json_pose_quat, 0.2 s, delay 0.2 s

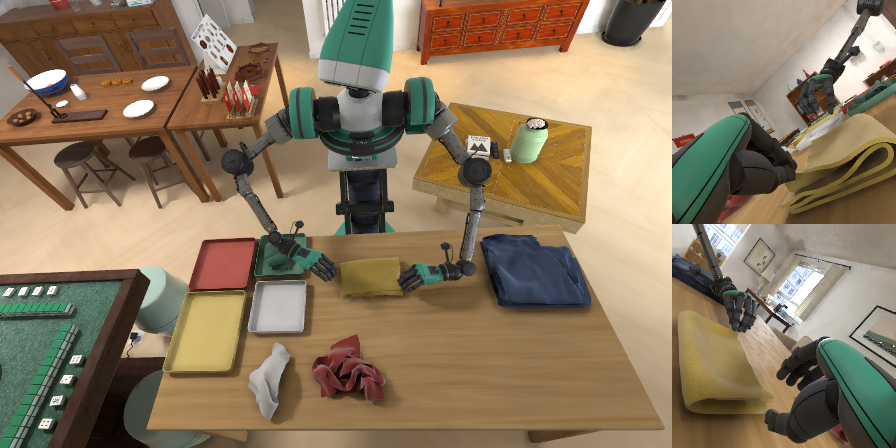R 488 -144 85, 30 51 -81, 40 70 59, 37, tips 15 21 124, 21 72 125, 4 73 126, -13 73 122, -28 75 109. L 518 115 52, 14 -78 -61, -11 60 -79, 0, tips 14 -44 125, 21 -51 126, 4 -47 126, -13 -47 122, -28 -49 109. Base. Camera 1064 -17 1108, -61 -8 -79, -1 100 -9
{"right": {"position": [0.488, -0.144, 0.085], "rotation": [0.083, 0.246, 0.918, 0.301], "gripper": 0.037, "thumb": [0.015, 0.021, 0.124], "index": [0.021, 0.072, 0.125], "middle": [0.004, 0.073, 0.126], "ring": [-0.013, 0.073, 0.122], "little": [-0.028, 0.075, 0.109]}, "left": {"position": [0.518, 0.115, 0.052], "rotation": [0.037, -0.078, 0.895, -0.438], "gripper": 0.000, "thumb": [0.014, -0.044, 0.125], "index": [0.021, -0.051, 0.126], "middle": [0.004, -0.047, 0.126], "ring": [-0.013, -0.047, 0.122], "little": [-0.028, -0.049, 0.109]}, "base": [0.000, 0.000, 0.000]}

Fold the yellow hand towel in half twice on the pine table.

{"right": {"index": [0.021, 0.073, 0.125], "middle": [0.004, 0.074, 0.126], "ring": [-0.013, 0.073, 0.121], "little": [-0.028, 0.074, 0.109]}, "left": {"position": [0.524, 0.115, 0.051], "thumb": [0.017, -0.060, 0.119], "index": [0.020, -0.040, 0.122], "middle": [0.005, -0.043, 0.123]}}
